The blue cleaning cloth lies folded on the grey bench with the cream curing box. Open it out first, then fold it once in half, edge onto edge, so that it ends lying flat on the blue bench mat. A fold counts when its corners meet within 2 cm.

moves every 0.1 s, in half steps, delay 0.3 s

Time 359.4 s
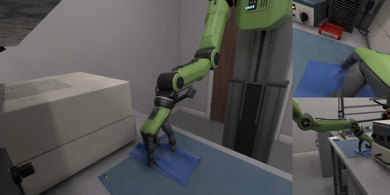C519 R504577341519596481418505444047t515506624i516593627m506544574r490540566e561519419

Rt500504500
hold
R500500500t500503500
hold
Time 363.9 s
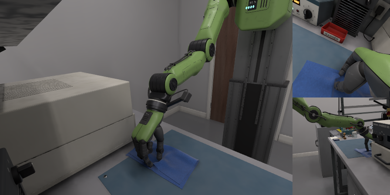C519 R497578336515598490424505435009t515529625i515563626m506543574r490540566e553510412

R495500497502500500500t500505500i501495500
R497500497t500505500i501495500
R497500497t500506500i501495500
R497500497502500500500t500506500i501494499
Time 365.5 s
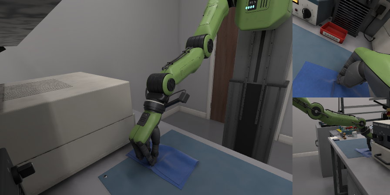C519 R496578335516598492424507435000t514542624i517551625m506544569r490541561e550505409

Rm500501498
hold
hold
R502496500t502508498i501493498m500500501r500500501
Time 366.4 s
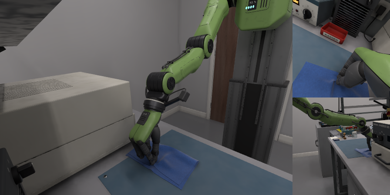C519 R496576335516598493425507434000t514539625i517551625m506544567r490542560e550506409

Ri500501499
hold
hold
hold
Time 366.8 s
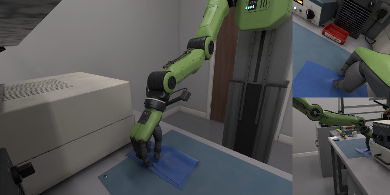C519 R496576335513599493427505431007t515532625i515563626m506543574r490540566e551507410

R500502500
R500506500
R500508500
R500508500
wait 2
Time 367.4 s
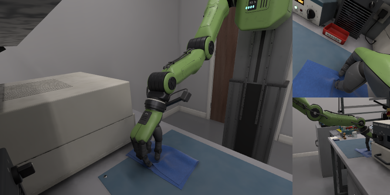C519 R497577335513599493427505431006t515531625i515562626m506543574r490540566e551507410

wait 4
R502504502
Ri500501500
hold
Ri500502500
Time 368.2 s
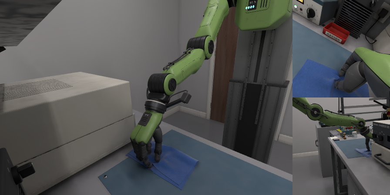C519 R496578335513599493427505431006t515531625i515562625m506543574r490540566e551507410

Rt500496500i499506500
R500502500t500488500i499516500
Rt500479499i499527499
Rt500472499i500536497
Rt500473500i501540495
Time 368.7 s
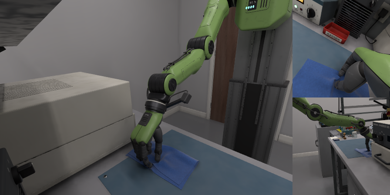C519 R497578335513599493427505431007t515531625i516562625m506543574r490540566e551507410

Ri502532493
Rt500491500
Rt500496499i500496502
Ri499486506
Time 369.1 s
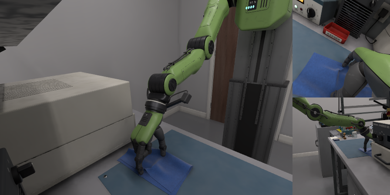C519 R497578335513599493427505431056t515501625i515602623m506543574r490540566e551507410

Rt501500500i499486506
Rt500501500i499491503
Rt500504501i500497501
Rt500509502i500494502m500500497r500500498
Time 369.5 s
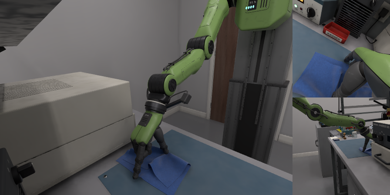C519 R497578335513599494427505431071t515491624i516610622m506543574r490540566e551507410

Rt500509502r500500497
Ri500496501m500500497
Rm500500497r500500497
Ri500498500m500500497r500500497
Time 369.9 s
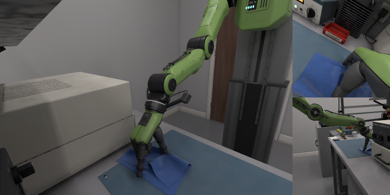C519 R496578335513599493427505431062t515495625i515600625m506543573r490540565e551507410

R503504503500500500500m500500497
R505504505m500500497r500501497
R508504507498500500500t500499499i500503499
R508504507m500501499r500501499
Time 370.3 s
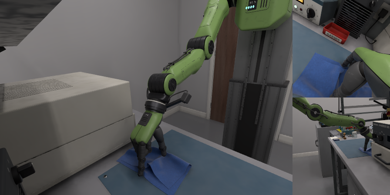C519 R496578335513599493427505431053t515502626i515596627m506543569r490540561e551507410

R507502505
R507502505t500498499i500504499m500500501r500500501
R507502505500500500500m500500502r500500502
R505502505t500498500i500505499m500500503r500499503
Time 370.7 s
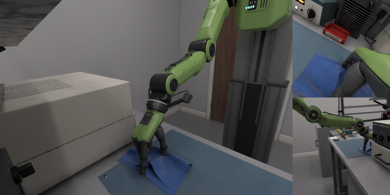C519 R497578336512599492427503431053t515501626i516594627m506544566r490541558e553510412

R505502505m500500503
R505502505500500500500t500499500m500500503r500499502
R505502505r500500502
R505500505498500500500m500500502
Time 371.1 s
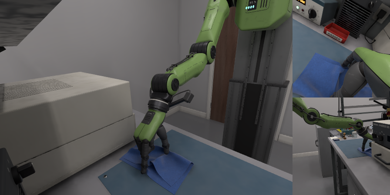C519 R498578337512599491427503431055t515500625i516596627m506544567r490541560e555512413

R507500505r500500502
R507502505t500499500i499500500
R505500503m500500501
R505500503
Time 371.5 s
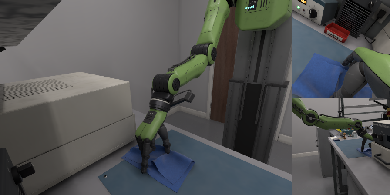C519 R499578338511599491427502431059t515498625i516600626m506544571r490541563e556514415

R505500505498500500500
R505502505
R505502505
R505500505
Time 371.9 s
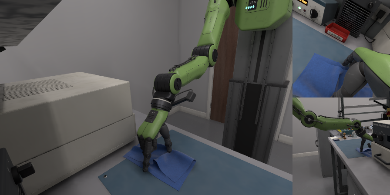C519 R501578339511599490427502431059t515498625i515600626m506544572r490540564e558516416

R505500505
R505502505
R505502503
R505500503
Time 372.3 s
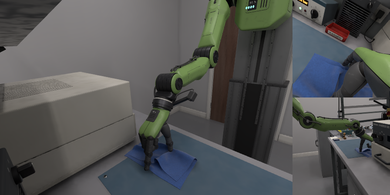C519 R501578340511599490427501431059t515498625i515600626m506544572r490540564e559517417

Rm500500501
hold
hold
hold
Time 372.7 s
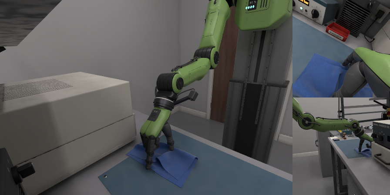C519 R502578340511599490427501431059t515498625i515600626m506544572r490540564e561518418

hold
R500500500
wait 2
R500490500t500502500i500498500
R500482500t500507501i500494502m500500499
R500478500t500512501i500489502m500500497r500500497
R500480500500496502500t500514500i501487502
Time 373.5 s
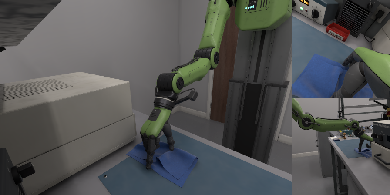C519 R503578341511599490427501431059t515497625i515600626m506544573r490540564e561519418

R498486502505490505500t499496499i500503499m500500502r500500502
R498494502508486507500t500496499i500500498
R497500503508486508500t500498499i500499498
R498502500506486507500t500501499i500494499
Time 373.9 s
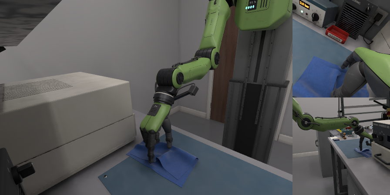C519 R503574341510599490428501430040t515510626i515587628m506544571r490540562e561519419

R498500500506488507500t500502499i500498499
R498500502506488507500t500503500i500498500
R498500502505492505500t500502500
R498500500502496502500
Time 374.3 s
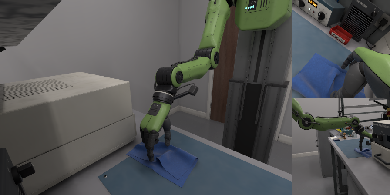C519 R502574341506600496436501423044t515506624i515586626m506544574r490540566e561518418

hold
R500500500
R500500498502502498500t500507500i500493500
R498500492505502493500t500511500i500489500
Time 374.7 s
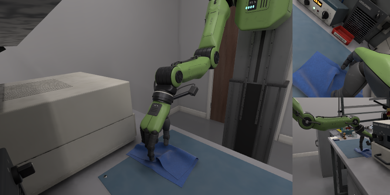C519 R502574342503600499440501420041t515508624i515585626m506544574r490540566e560518418

R497498486506504489500t500511500i500489500
R498498484507506486500t500510500i500494500
R498498484507506486500t500502500i500495500
R497496484507506486500t500502500
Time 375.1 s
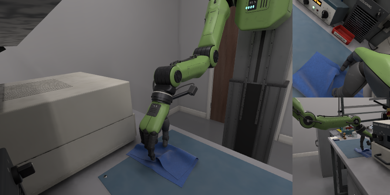C519 R501574341506600501439505421029t515516624i515577626m506544574r490540566e559517417

R497496484508506488500i500496499
R497496484508506488500t500506499i500492498m500500499r500500499
R499500486508506488500t500501500i500498500m500499500r500500501
R500504490506506490500t500505499i500495499m500500499r500500499
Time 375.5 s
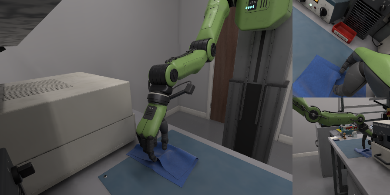C519 R501573338516599506436515424021t515521624i515571626m506544574r490540566e554510411

R501508496505504495500t500499501i500504501m500500501r500500501
R502510500t500499500
R503510503
R505510505500500500500t500499500
